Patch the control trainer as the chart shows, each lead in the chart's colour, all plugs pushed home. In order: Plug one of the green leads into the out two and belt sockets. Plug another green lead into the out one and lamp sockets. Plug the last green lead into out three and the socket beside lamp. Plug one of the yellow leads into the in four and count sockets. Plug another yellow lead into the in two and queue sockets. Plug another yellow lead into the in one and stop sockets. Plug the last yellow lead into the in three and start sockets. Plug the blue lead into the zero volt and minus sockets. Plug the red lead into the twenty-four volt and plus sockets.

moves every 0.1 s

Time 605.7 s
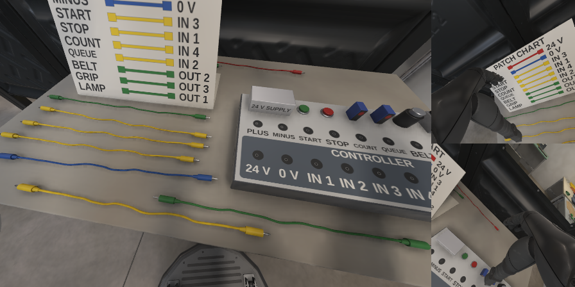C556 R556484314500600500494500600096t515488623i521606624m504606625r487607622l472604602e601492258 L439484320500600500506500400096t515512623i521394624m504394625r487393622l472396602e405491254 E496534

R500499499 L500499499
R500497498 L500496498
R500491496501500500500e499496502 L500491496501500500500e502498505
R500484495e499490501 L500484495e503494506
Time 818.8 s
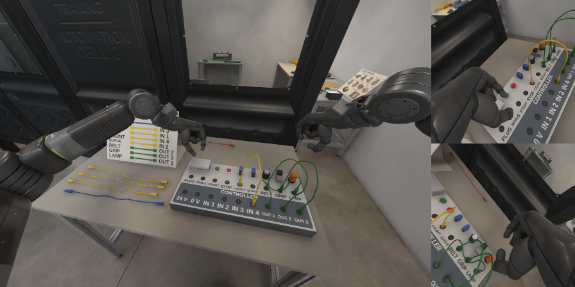C537 R568570338497600504478496597012t517528607i517567608m506543574r490540566l479539560e631543261 L481581346524595479433501426012t515472624i515434625m506456574r490460566l479461559e393559293 E500534

R495510500 L441485485499493500500
L442486485499493500500
L442486484499493500500
L443486485498493500500
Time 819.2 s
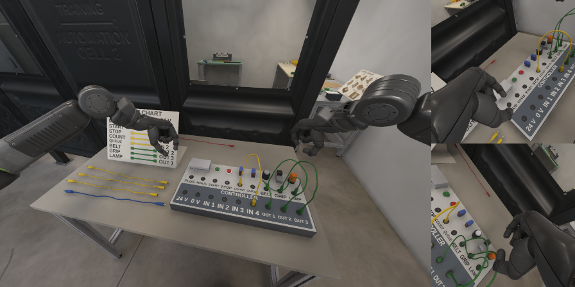C537 R567573339500600500477500597012t517528607i517567608m506543574r490540566l479539560e630543263 L462576341526595481439501421012t515472624i515434625m506456574r490460566l479461559e379558279 E500534

L444485486498493500500
L451487487499494500500
L461490489499495500500
L476493493
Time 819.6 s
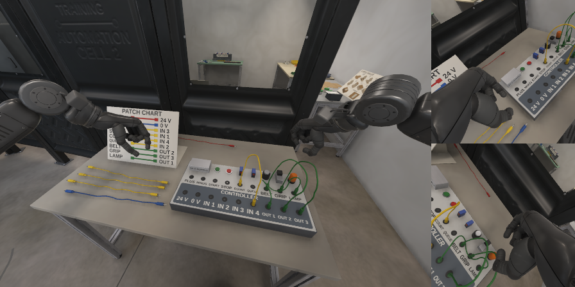C537 R567573339500600500477500597012t517528607i517567608m506543574r490540566l479539560e630543263 L440571336529594482447500415012t515472624i515434625m506456574r490460566l479461559e371557266 E500534

L489497497
R501499500
hold
hold
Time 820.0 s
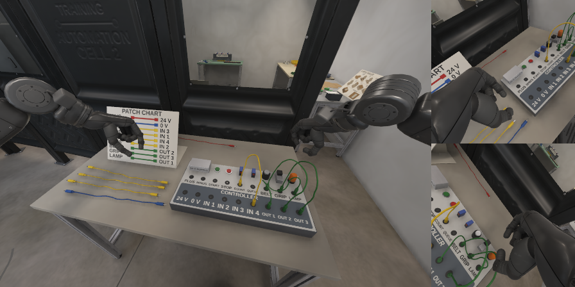C537 R567573339500600500477500597012t517528607i517567608m506543574r490540566l479539560e630543263 L437570335529594481448499415012t515472624i515434625m506456574r490460566l479461559e370557264 E500534

hold
hold
L502499499
R501499500 L502499500
hold
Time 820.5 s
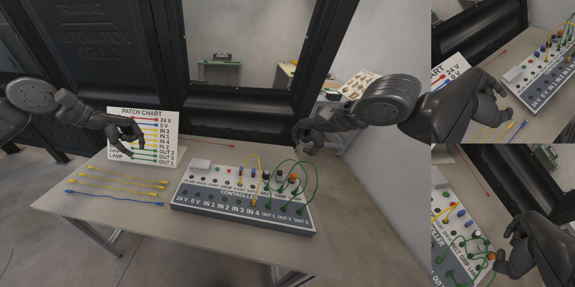C537 R567573339500600500477500597012t517528607i517567608m506543574r490540566l479539560e630543263 L437570335529594481448499415012t515472624i515434625m506456574r490460566l479461559e371557265 E500534

hold
R500500499
hold
B499502502
B496511512
B490524527
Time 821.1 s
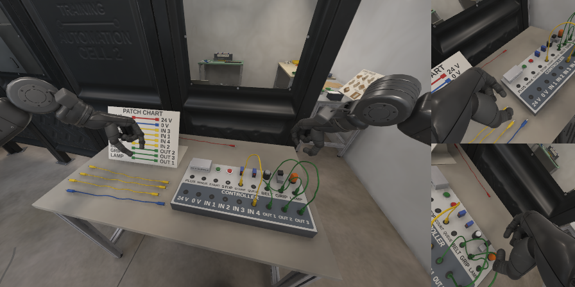C537 R567573339499600500477500597012t517528607i517567608m506543574r490540566l479539560e629543263 L437570335528594481448499415012t515472624i515434625m506456574r490460566l479461559e369557264 E500534

B483538543
B478547552
L494499496 B477551556
B479547551
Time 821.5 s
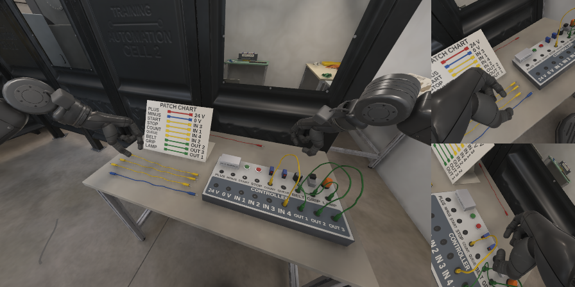C537 R566573339500600500477500597012t517528607i517567608m506543574r490540566l479539560e626542265 L436571334529594481448499415012t515472624i515434625m506456574r490460566l479461559e366557259 E500534

B483537541
B489523527
hold
hold
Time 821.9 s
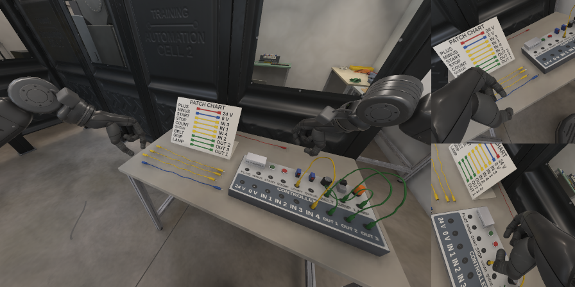C537 R569572339500600501477499597012t517528607i517567608m506543574r490540566l479539560e633543264 L439570335529594482448500415012t515472624i515434625m506456574r490460566l479461559e373557267 E500534

hold
hold
hold
hold
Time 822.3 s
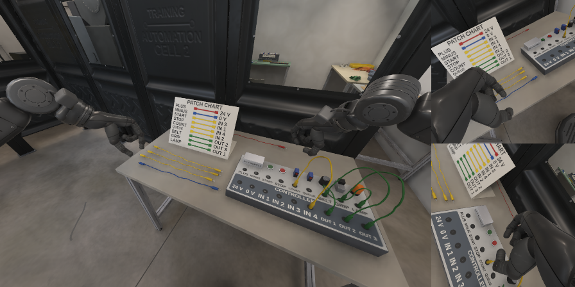C537 R567573339500600500477500597012t517528607i517567608m506543574r490540566l479539560e630543263 L437570335528594481448499415012t515472624i515434625m506456574r490460566l479461559e370557265 E500534

hold
hold
hold
hold
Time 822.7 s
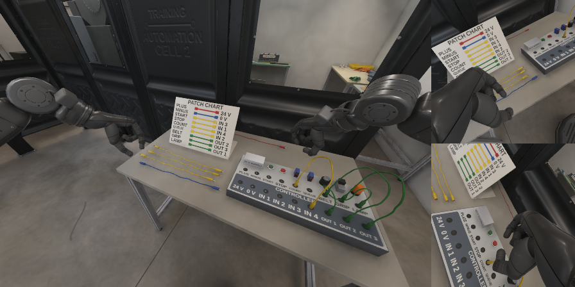C537 R567573339500600500477500597012t517528607i517567608m506543574r490540566l479539560e630543263 L437570335529594481448499415012t515472624i515434625m506456574r490460566l479461559e371557265 E500534

hold
R488507503500502500500
R475517508500504500500
R463526513500505500500
